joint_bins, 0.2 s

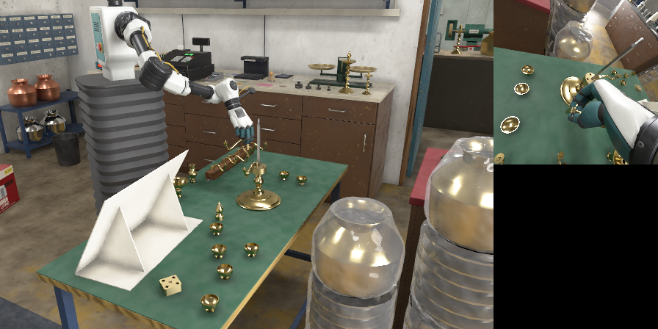R joints -29 64 107 25 -77 121, 303 -561 198, 13 11 -99, -4 -99 -11, 7, tips 14 35 126, 21 58 124, 4 55 126, -9 38 59, -21 38 54. Torso joints 461. Base. Camera -568 -1946 740, 50 79 -37, 84 -53 -1

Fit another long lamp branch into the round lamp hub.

125 143 120 151 122 158 0 128 128 128 128 128 128 128 128 128 128 128 128 128 128 128 128 128 128 128
